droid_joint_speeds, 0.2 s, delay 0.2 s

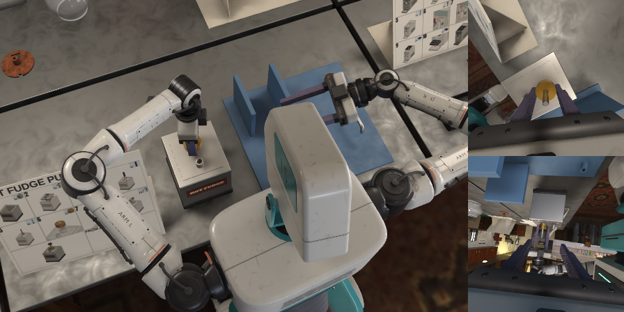R joints 87 94 -96 125 -22 45 -83, 370 -174 272, 22 93 -29, -97 23 0, 75. L joints 110 23 -105 96 -72 81 -45, 449 73 187, 0 0 -100, 91 -42 0, 50. Torso joints 353. Base. Camera -189 240 1460, 39 -18 -90, -42 -91 -1

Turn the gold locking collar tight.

[-0.01, 0.00, -0.02, -0.01, 0.01, -0.01, -0.04, 0.41, -0.10, 0.04, 0.10, 0.03, -0.09, 0.06, -1.39, 0.65, 0.008, 0.000, 0.000, 0.00]
